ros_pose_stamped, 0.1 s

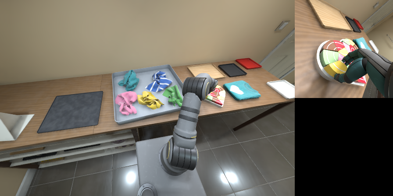R 448 -420 59, 0 1 -100, 39 -92 -1, 32, tips 13 16 105, 18 62 105, 4 60 105. Base. Head -10 52. Camera 14 145 679, 61 -11 -79, -17 -98 0
pose: {position: {x: 0.4483, y: -0.4203, z: 0.0585}, orientation: {x: -0.980, y: -0.197, z: -0.002, w: 0.004}}
gripper: {position: 0.0324}
thumb: {thumb_x: 0.0126, thumb_y: 0.0160, thumb_z: 0.1046}
index: {index_x: 0.0182, index_y: 0.0616, index_z: 0.1051}
middle: {middle_x: 0.0038, middle_y: 0.0604, middle_z: 0.1053}
base: {forward: 0.0000, left: 0.0000, turn_left: 0.000}
head: {pan: -0.175, tilt: 0.907}

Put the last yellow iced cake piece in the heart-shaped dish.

pose: {position: {x: 0.4494, y: -0.4227, z: 0.0578}, orientation: {x: -0.980, y: -0.197, z: -0.003, w: 0.004}}
gripper: {position: 0.0177}
thumb: {thumb_x: 0.0127, thumb_y: 0.0229, thumb_z: 0.1037}
index: {index_x: 0.0180, index_y: 0.0578, index_z: 0.1045}
middle: {middle_x: 0.0039, middle_y: 0.0575, middle_z: 0.1045}
base: {forward: 0.0000, left: -0.0001, turn_left: 0.000}
